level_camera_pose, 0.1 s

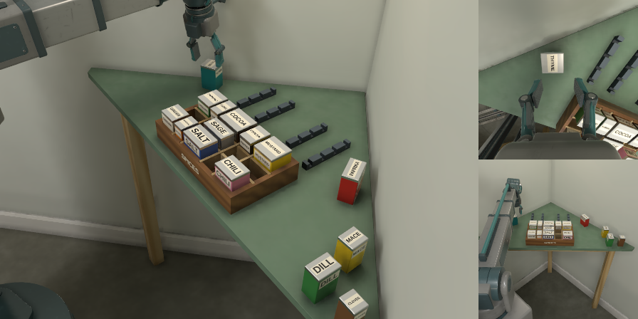R -79 601 1070, 8 99 15, 89 -1 -46, 57. Camera 711, 0 66 75, 100 0 0
R480650517508599515589499454057

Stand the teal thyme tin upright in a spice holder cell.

R481652522508598515589499454057
